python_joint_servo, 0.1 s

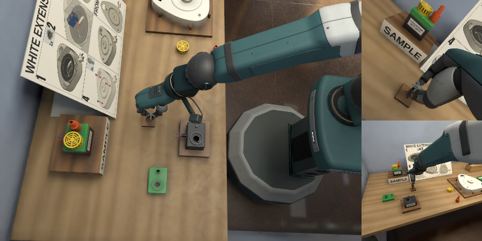R joints -10 25 97 21 7, 663 126 74, 0 7 -100, 100 8 0, 1, tips 15 36 124, 16 59 125, 6 45 63. Torso joints 480. Camera 604 366 769, -3 -32 -95, -99 -11 7
arm.servo_j([-0.176, 0.437, 1.689, 0.362, 0.117])
arm.gripper.move(0.001)
arm.move_thumb(0.015, 0.036, 0.124)
arm.move_index(0.016, 0.059, 0.125)
arm.move_middle(0.006, 0.045, 0.063)
torso.move(0.480)

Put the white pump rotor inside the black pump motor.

arm.servo_j([-0.211, 0.338, 1.786, 0.368, 0.109])
arm.gripper.move(0.000)
arm.move_thumb(0.016, 0.044, 0.122)
arm.move_index(0.017, 0.051, 0.122)
